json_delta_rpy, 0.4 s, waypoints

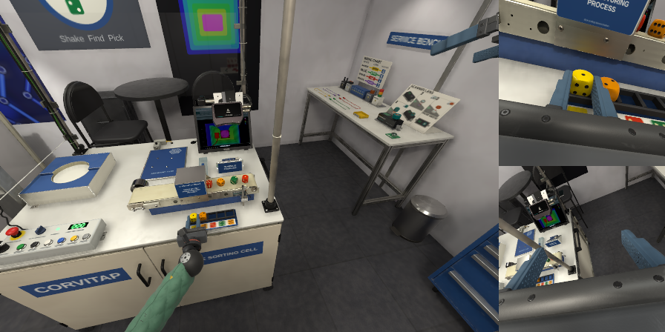R 507 -540 1544, 87 5 -49, -2 -99 -14, 110. L 709 119 898, 100 0 -7, 0 -100 0, 29. Base. Camera 142 -22 1603, 77 -15 -61, -19 -98 0

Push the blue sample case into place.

{"right": {"position": {"x": 0.0, "y": 0.1, "z": 0.1}, "rotation": {"roll": -0.1, "pitch": -0.1, "yaw": 0.0}}, "left": {"position": {"x": 0.4, "y": 0.3, "z": -4.3}, "rotation": {"roll": 0.0, "pitch": -0.1, "yaw": 0.0}, "grip": 0.18}}
